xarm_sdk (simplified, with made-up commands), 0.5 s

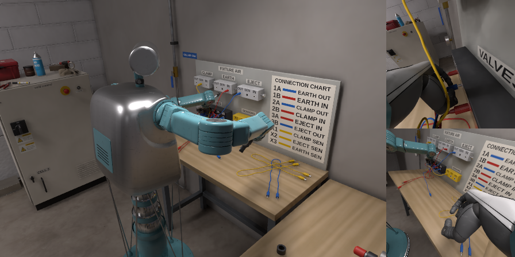R 315 -351 230, -18 39 -90, 91 42 0, 8, tips 17 30 106, 18 63 108, 7 44 74. L 659 271 123, 43 11 -90, 20 -98 -2, 0, tips 16 -35 107, 20 -56 108, 7 -45 63. Base. Camera -460 -1013 790, 56 72 -41, 77 -64 -6
right.set_servo_cartesian([314.7, -351.4, 230.3, -179.8, -25.2, 114.7])
right.set_gripper_position(69)
right.move_thumb(17.1, 30.5, 106.5)
right.move_index(17.7, 62.8, 107.7)
right.move_middle(6.7, 43.7, 73.8)
left.set_servo_cartesian([658.8, 270.8, 122.9, -178.8, -26.2, 11.2])
left.set_gripper_position(4)
left.move_thumb(15.6, -35.1, 106.5)
left.move_index(19.9, -56.2, 108.5)
left.move_middle(6.6, -44.8, 63.0)
base.move(0.0, 0.0, 0.0)

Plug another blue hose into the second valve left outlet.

right.set_servo_cartesian([314.9, -351.4, 230.2, -179.8, -25.3, 114.7])
right.move_thumb(17.1, 30.4, 106.5)
right.move_index(17.7, 62.5, 107.6)
right.move_middle(6.6, 43.8, 73.5)
left.set_servo_cartesian([666.8, 269.5, 123.8, -178.7, -26.2, 11.2])
left.set_gripper_position(0)
left.move_thumb(21.5, -60.2, 88.4)
left.move_index(23.9, -32.2, 89.5)
left.move_middle(6.6, -44.9, 62.3)
